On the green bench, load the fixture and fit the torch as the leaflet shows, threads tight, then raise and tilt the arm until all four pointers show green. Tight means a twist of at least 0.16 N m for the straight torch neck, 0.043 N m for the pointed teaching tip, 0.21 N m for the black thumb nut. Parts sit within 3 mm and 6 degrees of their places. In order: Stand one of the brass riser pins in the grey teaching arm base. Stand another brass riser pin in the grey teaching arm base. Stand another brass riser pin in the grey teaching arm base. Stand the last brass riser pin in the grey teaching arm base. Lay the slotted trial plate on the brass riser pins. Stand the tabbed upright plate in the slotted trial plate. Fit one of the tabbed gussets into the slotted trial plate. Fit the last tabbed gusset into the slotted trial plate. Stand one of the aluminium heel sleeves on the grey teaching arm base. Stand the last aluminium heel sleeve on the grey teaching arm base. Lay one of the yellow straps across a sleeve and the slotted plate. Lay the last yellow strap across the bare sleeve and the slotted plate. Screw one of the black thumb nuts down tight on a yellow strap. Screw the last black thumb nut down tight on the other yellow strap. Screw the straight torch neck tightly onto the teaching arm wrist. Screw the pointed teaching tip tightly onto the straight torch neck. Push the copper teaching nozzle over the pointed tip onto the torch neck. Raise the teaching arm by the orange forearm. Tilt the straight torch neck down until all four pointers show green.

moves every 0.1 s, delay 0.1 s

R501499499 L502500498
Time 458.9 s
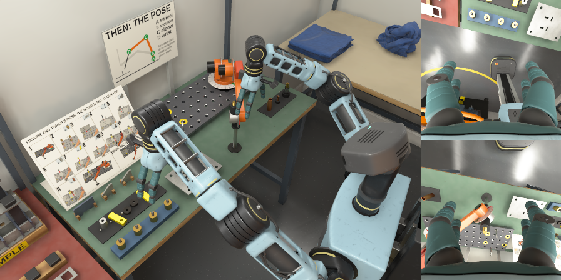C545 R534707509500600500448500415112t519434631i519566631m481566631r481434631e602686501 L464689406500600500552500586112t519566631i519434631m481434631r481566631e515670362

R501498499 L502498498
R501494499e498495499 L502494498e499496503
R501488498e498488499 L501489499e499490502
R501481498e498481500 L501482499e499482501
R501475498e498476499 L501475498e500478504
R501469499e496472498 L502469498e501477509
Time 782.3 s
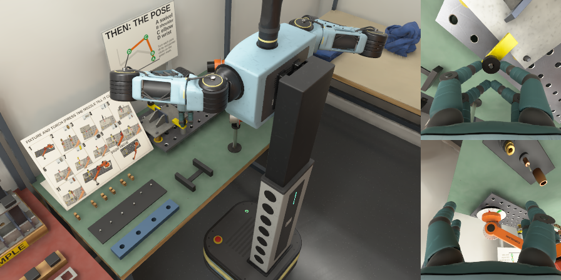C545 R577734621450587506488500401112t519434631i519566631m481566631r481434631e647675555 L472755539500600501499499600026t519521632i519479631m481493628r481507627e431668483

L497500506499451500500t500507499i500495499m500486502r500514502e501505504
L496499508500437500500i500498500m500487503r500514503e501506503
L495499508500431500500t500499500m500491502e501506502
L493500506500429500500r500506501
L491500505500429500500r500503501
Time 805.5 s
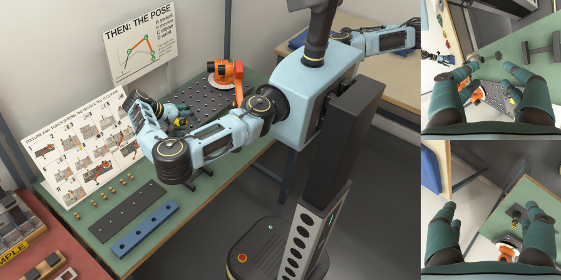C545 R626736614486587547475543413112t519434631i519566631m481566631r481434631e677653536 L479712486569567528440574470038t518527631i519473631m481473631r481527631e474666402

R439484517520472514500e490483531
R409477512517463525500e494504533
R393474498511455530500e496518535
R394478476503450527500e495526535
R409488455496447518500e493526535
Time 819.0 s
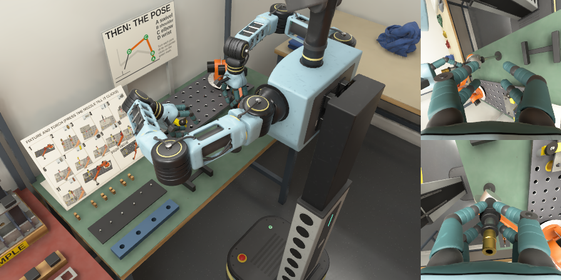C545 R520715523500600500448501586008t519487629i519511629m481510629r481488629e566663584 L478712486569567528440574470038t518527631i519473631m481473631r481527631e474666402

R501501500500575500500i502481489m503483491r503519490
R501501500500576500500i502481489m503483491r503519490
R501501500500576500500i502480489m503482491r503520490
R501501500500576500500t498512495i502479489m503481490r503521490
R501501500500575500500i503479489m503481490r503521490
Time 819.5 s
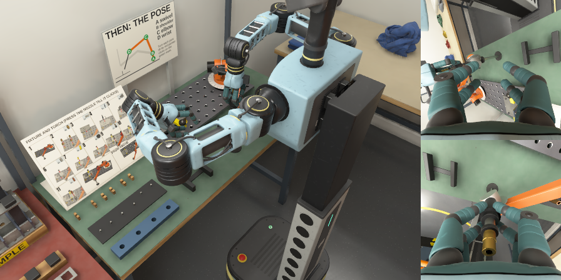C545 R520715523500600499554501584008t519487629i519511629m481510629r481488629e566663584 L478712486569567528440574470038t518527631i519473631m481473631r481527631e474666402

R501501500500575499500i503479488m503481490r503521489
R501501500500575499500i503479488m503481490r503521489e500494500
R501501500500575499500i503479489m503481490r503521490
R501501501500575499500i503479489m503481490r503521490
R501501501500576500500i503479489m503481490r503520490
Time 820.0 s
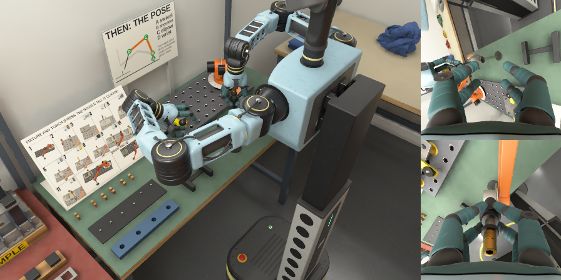C545 R520715522500600499599500490007t519487629i519511629m481510629r481488629e566661584 L478712486569567528440574470038t518527631i519473631m481473631r481527631e474666402

R501501501500576500500i503479489m503481490r503520490
R501501501500576500500i503479489m503481490r503520490
R501501501500575499500i503479489m503481490r503520490
R501501501500575499500i503479489m503481490r503520490
R502501501500566499500i503479489m503481490r503520490
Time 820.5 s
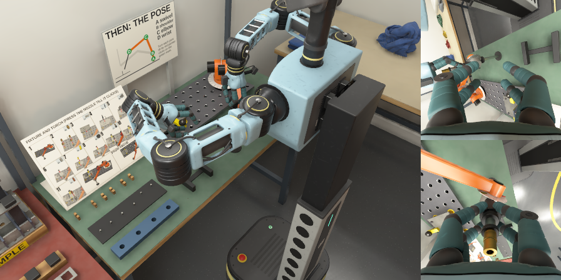C545 R519715522500600500535500406008t519487629i519511629m481510629r481488629e566659584 L478712486569567528440574470038t518527631i519473631m481473631r481527631e474666402

R502501501500544500500i503479489m503481490r503520490
Ri503480489m503482490r503520490
Ri503480489m503482490r503520490
Ri503480489m503482490r503520490
Ri503479489m503481490r503520490
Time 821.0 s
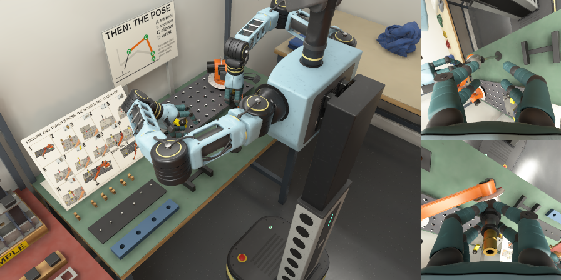C545 R519715522500600500475500403008t519487629i519511629m481511629r481488629e566658583 L478712486569567528440574470038t518527631i519473631m481473631r481527631e474666402

R502499500500500500500i503479489m503481490r503520490
Ri503479489m503481490r503520490
Ri503479489m503481490r503520490
Ri503479489m503481490r503520490
Rt499511496i503480490m503482491r503519491
R502500501t499505498i501490496m501491496r501509496
R502501501500498500500t500499500i500501500m500501500r500499500
R502502501499496500500t500498500i500502500m500502500r500498500
R502502501500494500500t500496500i500504500m500504500r500496500
R502500501500479500500t499493501i500507501m500508501r500493501
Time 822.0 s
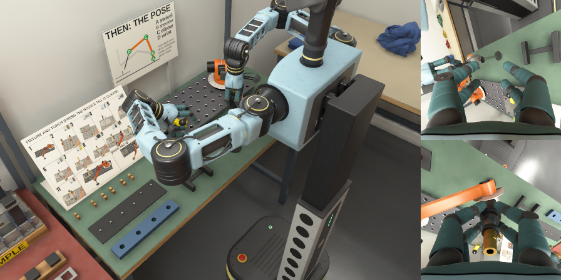C545 R519715522500600500476500403011t519486629i519513629m481512629r481486629e566658583 L478712486569567528440574470038t518527631i519473631m481473631r481527631e474666402

R502498501500457500500t499491501i500510501m500511501r500491501
R502497500500439500500t499493501i500510501m500511502r500492501
R502498500500429500500t500497501i500506501m500509502r500495501
R502499500500427500500i500502501m500503501r500498501
R502499500500426500500m500500501
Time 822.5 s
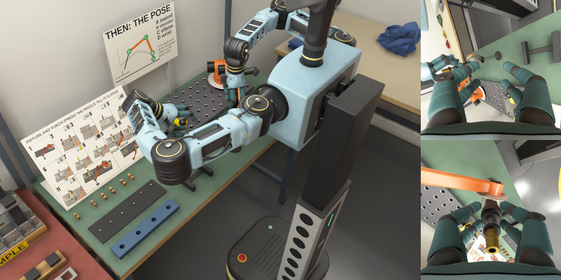C545 R519714523500600500537500407031t518477630i519524630m481524630r481477630e566659583 L478712486569567528440574470038t518527631i519473631m481473631r481527631e474666402

R501499500500426501500m500498500
R501500500500425501500i500499500
R502500500500425501500
R502500500500426500500
R502499500500426500500
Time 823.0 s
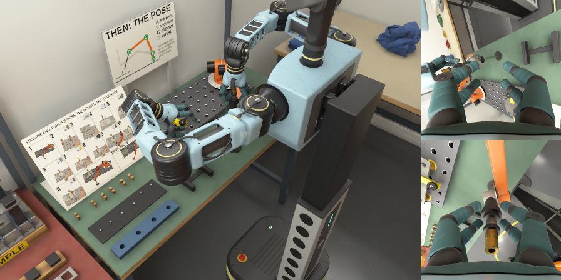C545 R519714523500600500600500491030t519477631i519524631m481524631r481477631e566661584 L478712486569567528440574470038t518527631i519473631m481473631r481527631e474666402

R502499500500426500500
R502500500500426501500
R502500500500426501500
R502500500499426500500
R501500500500426500500
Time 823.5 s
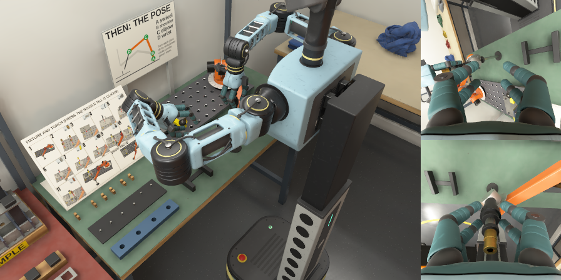C545 R520714523500600500554500584030t519477631i519523631m481523631r481477631e566663584 L478712486569567528440574470038t518527631i519473631m481473631r481527631e474666402

R501500500500425500500
R501500500500425501500
R502499500499426500500
R502499501499426500500
R502499501500426500500
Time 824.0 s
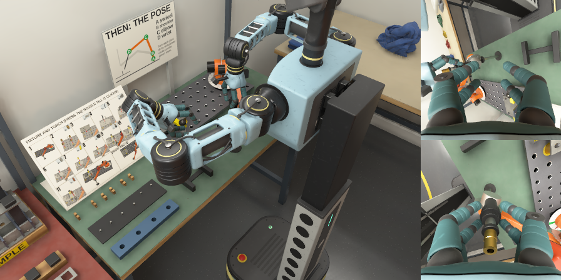C545 R519714523500600500450500586030t519477631i519523631m481523631r481477631e566664583 L478712486569567528440574470038t518527631i519473631m481473631r481527631e474666402

R501500500500426501500
R501500500500426501500
R502500499500426500500
R502499500500441500500
R502499500500464500500
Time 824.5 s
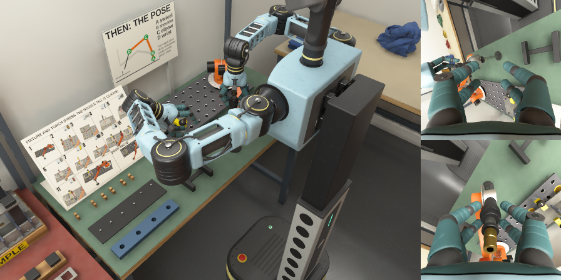C545 R519714523500600500400500495030t519477631i519523631m481523631r481477631e566665584 L478712486569567528440574470038t518527631i519473631m481473631r481527631e474666402

hold
hold
hold
hold
Rt500505500i500495500m500495500r500505500
R502500500500501500500
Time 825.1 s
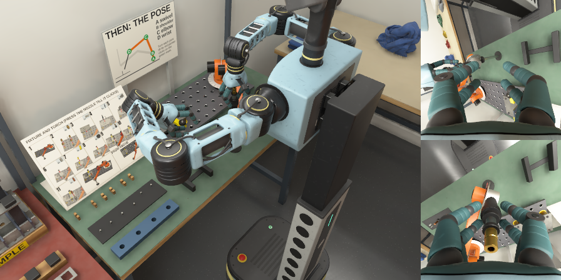C545 R519714523500600500406500465030t519477631i519523631m481523631r481477631e566665584 L478712486569567528440574470038t518527631i519473631m481473631r481527631e474666402

Rm500495500r500505500
R502500500500501500500t500505500i500495500m500495500r500505500
R501500500500501500500i500495500m500495500r500505500
Rt500501500i500499500m500499500r500502500
R501500500500502500500t500508497i500487495m500487495r500513495
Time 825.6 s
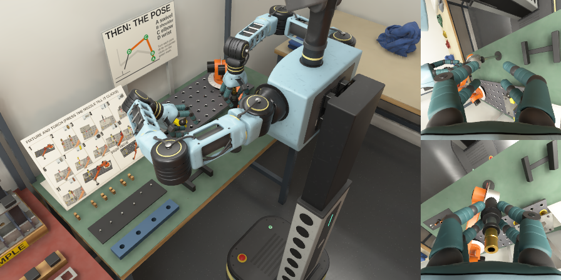C545 R520714523500600500406500466017t519483631i519517631m481517631r481484631e566665584 L478712486569567528440574470038t518527631i519473631m481473631r481527631e474666402

R502500500500506500500t500514493i500479490m500479490r500521490
R502500500500527500500t500513494i500481491m500481491r500519491
R502500500500549500500m500485493
R501500500500566500500m500485493
R502500500500572500500t499512495i500480490m500481491r500519490
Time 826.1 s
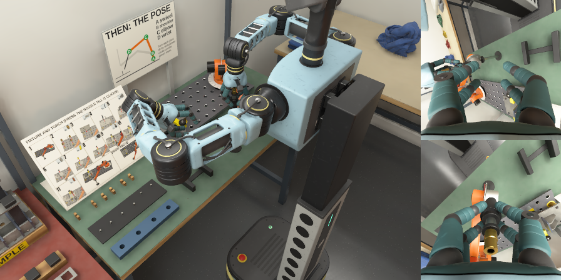C545 R520715523501600500400501491011t519487629i519514630m481512629r481488630e566665583 L478712486569567528440574470038t518527631i519473631m481473631r481527631e474666402

R501500500500574500500t499514494i500477489m500478489r500522488
R501500500500575500500t499515493i500476487m500477487r500524487
R501500500500575500500m500478488
R502500500501575500500t499514494i500477488r500523488
R502500500501575500500e500494500
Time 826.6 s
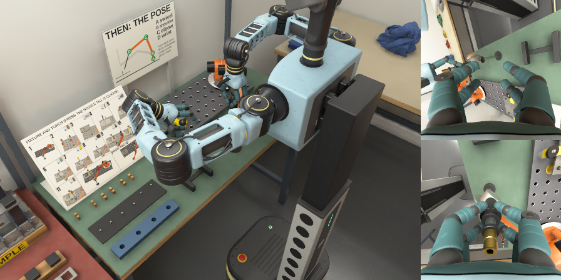C545 R519715523500600499445501584009t519487629i519513629m481511629r481488630e566665584 L478712486569567528440574470038t518527631i519473631m481473631r481527631e474666402

R502500500501575500500
R502500501500575500500
R502500501500575500500
R501500501500575500500
R501500501500575500500t499513494i500478489m500479489r500522488
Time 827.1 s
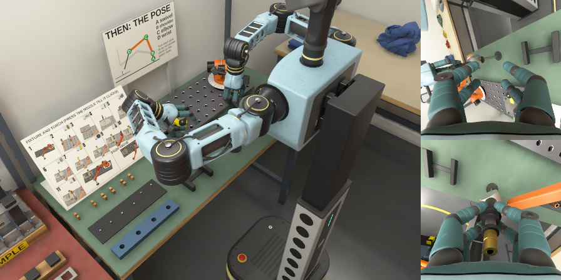C545 R520715522500600499550500587009t519487629i519513629m481511629r481488630e566663584 L478712486569567528440574470038t518527631i519473631m481473631r481527631e474665402

R501500501500575500500
R502500501500575500500
R502500501501575500500
R502500501500574500500
R502500501500574500500
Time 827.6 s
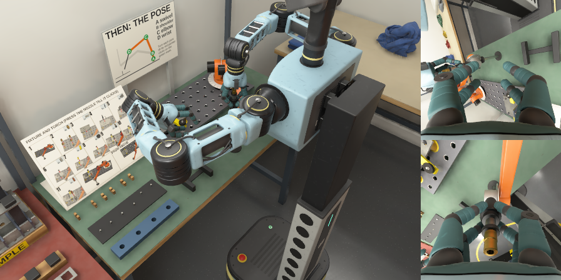C545 R519715522500600500600500494009t519487629i519513629m481511629r481488630e566662584 L478712486569567528440574470038t518527631i519473631m481473631r481527631e474665402

R502500501500575500500
R502500501500575499500
R501499501500575499500
R501500501500575500500
R502500501500571500500
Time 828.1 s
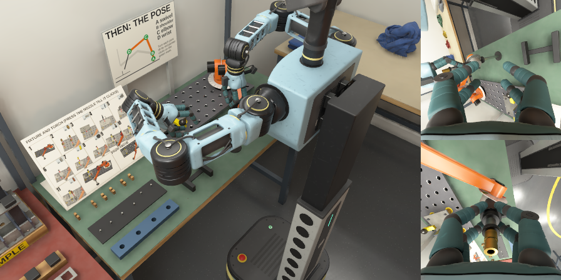C545 R519715522500600500541500409009t519488629i519513629m481511629r481488629e566661584 L478712486569567528440574470038t518527631i519473631m481473631r481527631e474665402

R502500501500550500500
R502499501500527500500
hold
hold
hold
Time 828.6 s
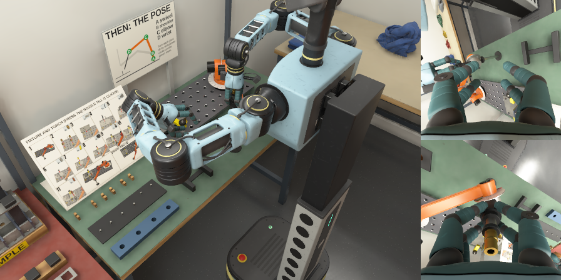C545 R520715523500600500475500403009t519488629i519513629m481511629r481488629e566660583 L478712486569567528440574470038t518527631i519473631m481473631r481527631e474665402

hold
R502500501500499500500t499511495i500480490m500482490r500519490
R502499501500498500500t499503499i500491496m500493497r500508496
R502499501500495500500t499493502i500505501m500507501r500494501
R501499501500489500500t499490502i500510502m500511502r500489502
R501499500500470500500t499489502i500510502m500512502r500488502
R501499500499449500500t500491501i500509501m500511501
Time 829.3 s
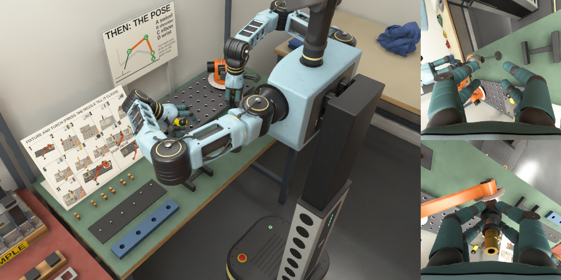C545 R520715523500600500480500402018t519483630i519517630m481516630r481484630e566660584 L478712486569567528440574470038t518527631i519473631m481473631r481527631e474665402

R502499499499434500500t500497500i500504500m500505500r500496500
R502499499500428501500t500501500i500501500m500501500r500499500
R502499500500426501500t500502500i500499500r500501500
R502499500500426501500m500498500
R502499500500426500500i500499500
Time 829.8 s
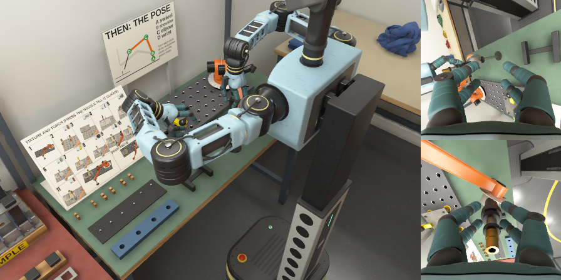C545 R519715523500600500563500423031t518477631i519524631m481524631r481476631e566661584 L478712486569567528440574470038t518527631i519473631m481473631r481527631e474665402

R502500500500426500500
R502500500500426500500
R501500500500426501500
R501500500500425501500
R502499500500425501500
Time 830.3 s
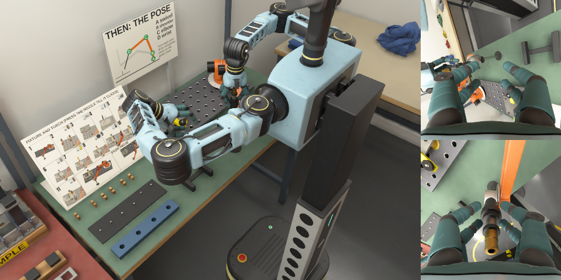C545 R520715523501600500598500521030t518477631i519523631m481523631r481477631e566663584 L478712486569567528440574470038t518527631i519473631m481473631r481527631e474665402

R502499500500426501500
R502499500500426500500
R502500500500426500500
R502500500500426500500
R501500500500426501500
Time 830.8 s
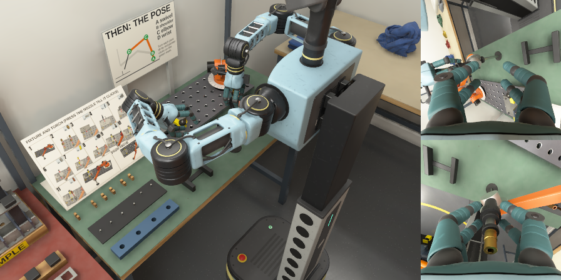C545 R520715523500600500526500597030t518477631i519523631m481523631r481477631e566664583 L478712486569567528440574470038t518527631i519473631m481473631r481527631e474665402

R501500500500426501500
R502500501500426500500
R502499501500426500500
R502499500500425500500
R501499500500425500500
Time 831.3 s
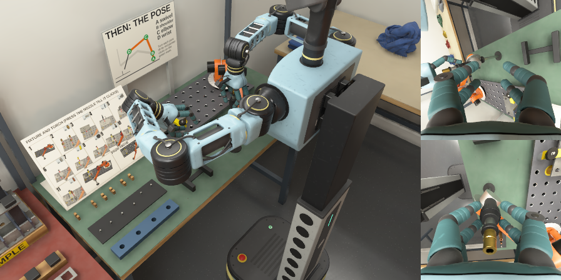C545 R520715523500600500426500568030t518477631i519523631m481523631r481477631e566665584 L478712486569567528440574470038t518527631i519473631m481473631r481527631e474665402

R501500500500425500500
R501500500500430500500
R502500500500450500500
hold
R502499500500491500500
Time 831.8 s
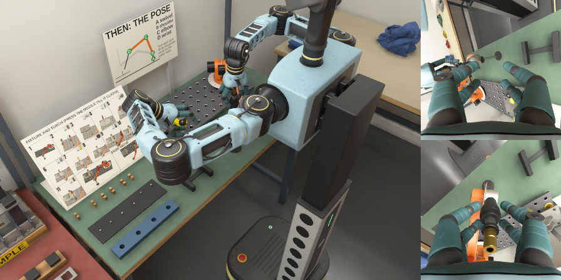C545 R519715523500600500404500472030t518477631i519523631m481523631r481477631e566665584 L478712486569567528440574470038t518527631i519473631m481473631r481527631e474665402

hold
hold
hold
Rt500505500i500495500m500496500r500505500
R502500500500501500500
Rt500505500i500495500m500496500r500506500
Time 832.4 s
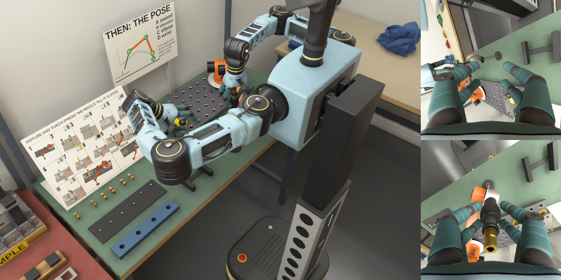C545 R519715523500600500406500465026t518479631i519522631m481522631r481479631e566665584 L478712486569567528440574470038t518527631i519473631m481473631r481527631e474665402

R502500500500501500500t500505500i500495500m500496500r500506500
R501500500500501500500t500504500i500495500m500496500
Rm500496500
R501499500500502500500t500505498i500493497m500494498r500507497
R501500500500507500500t500513494i500480491m500483492r500520491
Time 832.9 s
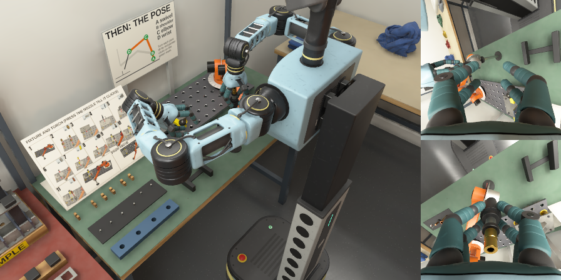C545 R520715523500600500406500466017t518484631i519517632m481516631r481484632e566665583 L478712486569567528440574470038t518527631i519473631m481473631r481527631e474665402

R501500500500527500500t500518491i500472485m500475487r500528485
R501501500500549501500t500514494i500479490m500482492r500520491
R502500500500566501500t500509497i500485494m500490496r500512495
R502500500500572500500t499510496i500483493m500488495r500513494
R502500500500574500500t499511496i500481492m500486494r500515493
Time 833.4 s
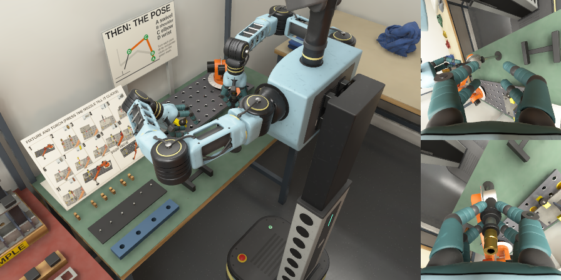C545 R519715523500600500402500522012t519486630i519515630m481513629r481489630e566665584 L478712486569567528440574470038t518527631i519473631m481473631r481527631e474665402

R502500500500575500500t499513495i500479490m500484493r500517492
R502500500500575500500
R501500500500575500500t500512495m500485493r500516492e501495501
R501500500500575500500t499511495i500481491
R501500500500575500500t499511496m500486494r500515493
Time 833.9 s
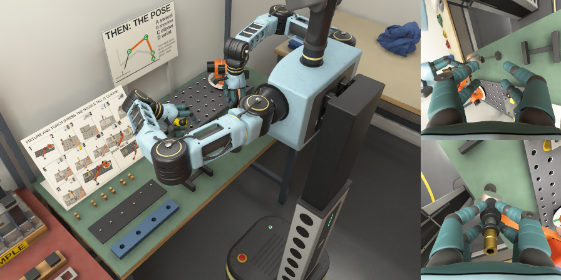C545 R520715523500600500475500597012t519486630i519514630m481512629r481489630e566665584 L478712486569567528440574470038t518527631i519473631m481473631r481527631e474665402

R502500500500575500500
R502500501500575500500
R502500501500575500500
R502500501500575500500i500482492m500487494
R502500501500575500500
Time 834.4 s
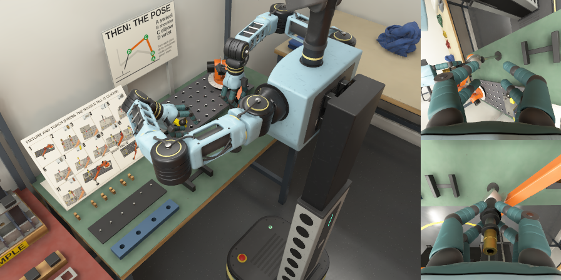C545 R519715522500600499575501566012t519486630i519514630m481512629r481488630e566663584 L478712486569567528440574470038t518527631i519473631m481473631r481527631e474665402

R501500501500574500500
R501500501500574499500
R501500501500575499500t499510496i500483493m500488495r500514494
R502500501500575499500
R502500501500575500500
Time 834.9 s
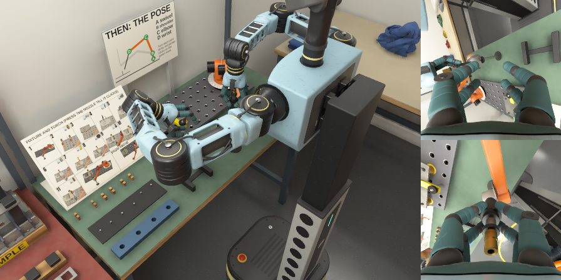C545 R519715522500600500593500463012t519487630i519514630m481513629r481489630e566663584 L478712486569567528440574470038t518527631i519473631m481473631r481527631e474665402

R502500501500575500500
R502500501500575500500
R502500501500575500500r501513494
R502500501500571500500i501483493m501488495r501513494
R502500501500550500500i501483493m501488495r501513494
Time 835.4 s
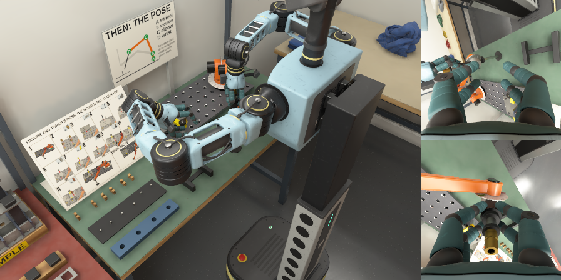C545 R519715523500600500509500400012t519487630i519515630m481513629r481489630e566662584 L478712486569567528440574470038t518527631i519473631m481473631r481527631e474665402

R502500501500527500500
hold
hold
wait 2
R502500500500499500500t500505499i500491497m500494498r500506498
R502500500500498500500t500499500i500499500m500501500r500499500
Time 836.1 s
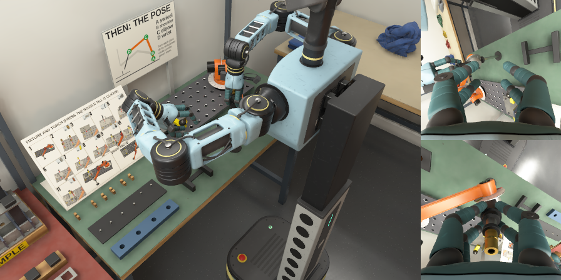C545 R519715523500600500475500403012t519487630i519515630m481513629r481489630e566661584 L478712486569567528440574470038t518527631i519473631m481473631r481527631e474665402

R502500500500495500500t500498500i500502500m500502500r500498500
R502500500500490500500t500496500i500504500m500504500r500496500
R501499500500470500500t500493500i500506499m500507500r500491500
R501498500500449500500t499492501i500507500m500509501r500489501
R502498500500434500500m500507501
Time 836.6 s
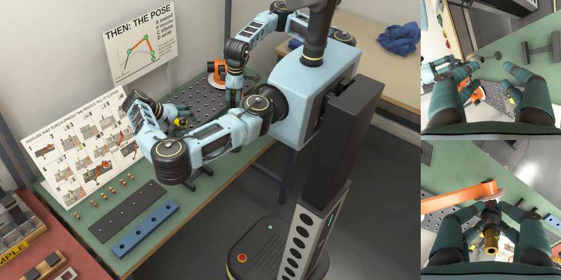C545 R520715523500600500488500401020t519482630i519519631m481517630r481484630e566661584 L478712486569567528440574470038t518527631i519473631m481473631r481527631e474665402

R502499500500428500500t500497501i500502501m500504501r500496501
R502500500500426500500
R501500500500426500500
R501499500500426500500
R502499500500426501500
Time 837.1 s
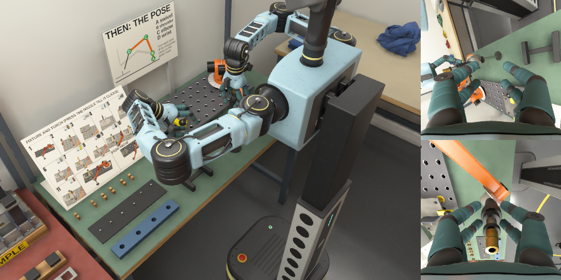C545 R520715523500600500579500438031t519477631i519523631m481523631r481476631e566662583 L478712486569567528440574470038t518527631i519473631m481473631r481527631e474665402

R502499500499426501500
R502500500500426501500
R502500500500426500500
R502500500500425500500
R501500500500425500500
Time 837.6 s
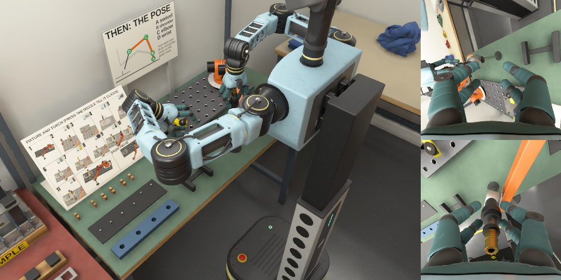C545 R520715523500600500591500541030t519477631i519523631m481523631r481477631e566664584 L478712486569567528440574470038t518527631i519473631m481473631r481527631e474665402

R501500500500426501500
R502499501500426501500
R502499501500426500500
R502499500500426500500
R502500500500426500500
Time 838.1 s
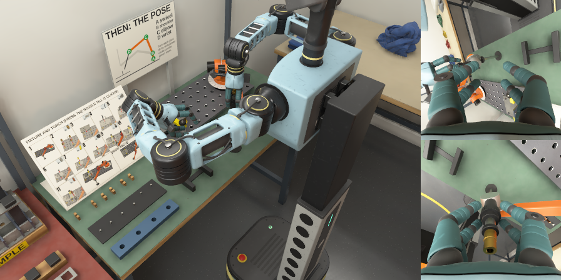C545 R519715523500600500505500600030t519477631i519523631m481523631r481477631e566664584 L478712486569567528440574470038t518527631i519473631m481473631r481527631e474665402

R502500500500426500500
R502500500500426500500
R501499500500426500500
R501499500499425500500
R501499500499425500500
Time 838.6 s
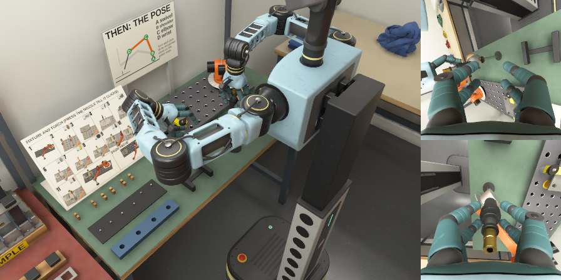C545 R520715523500600500413500550030t519477631i519523631m481523631r481477631e566665583 L478712486569567528440574470038t518527631i519473631m481473631r481527631e474665402

R502500500500430500500
R502500500500450500500
hold
R501500500500491500500
hold
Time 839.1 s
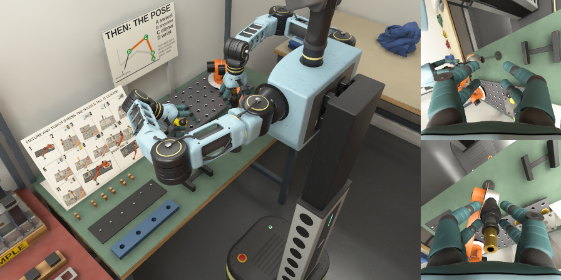C545 R520715523500600500406500466030t519477631i519523631m481523631r481477631e566666584 L478712486569567528440574470038t518527631i519473631m481473631r481527631e474665402

hold
hold
R502499500t500506500i500494500m500496501r500506500
Rm500496501
R502499500500501501500t500506500i500494500m500495500r500506500
Rt500505500i500494500m500494500r500506500
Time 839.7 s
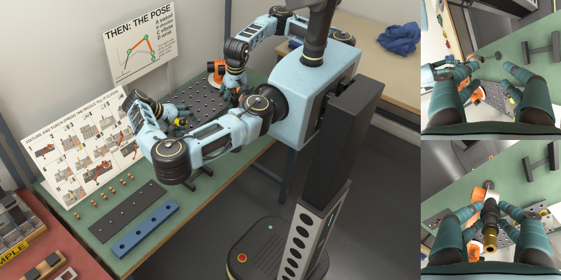C545 R520715523500600500406500465021t519481631i519519631m481521632r481481631e566666583 L478712486569567528440574470038t518527631i519473631m481473631r481527631e474665402

Rt500503499i500496499m500495499r500504499
R501500500500501500500t500509496i500487495m500487495r500513495
R501500501500502500500i500487494m500487494
R501500501500507500500i500489495m500490496
R501500501500527500500t499508497i500487495m500489496r500512495
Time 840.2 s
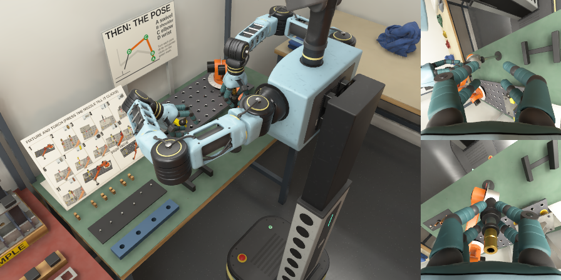C545 R520715523500600500406500467012t519486630i519514630m481513629r481487630e566666584 L478712486569567528440574470038t518527631i519473631m481473631r481527631e474665402

R502500500500549500500t499511496i500483493m500486494r500516493
R502500500500566500500t499513495i500480491m500482492r500519491
R502500500500572500500t500514494i500478490m500481491r500521490
R502500500500574500500i500479490m500482491r500520490
R501500500500575500500t499512495i500481491m500484492r500518491
